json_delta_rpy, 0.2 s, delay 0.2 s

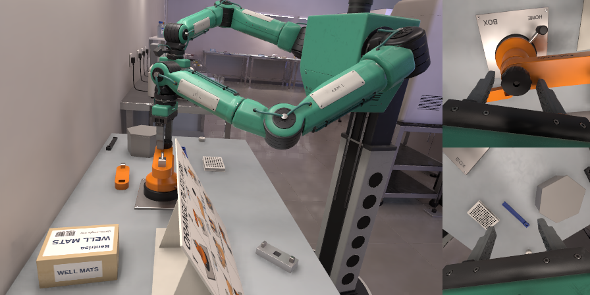R 623 -254 298, 0 0 -100, 77 -64 0, 70. L 690 24 187, 0 1 -100, 43 90 1, 70. Base. Camera 818 959 515, -30 -89 -34, -95 29 9

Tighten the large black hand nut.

{"left": {"position": {"x": -0.1, "y": -0.3, "z": -0.1}, "rotation": {"roll": 0.1, "pitch": 0.1, "yaw": 0.0}, "grip": 0.55}}
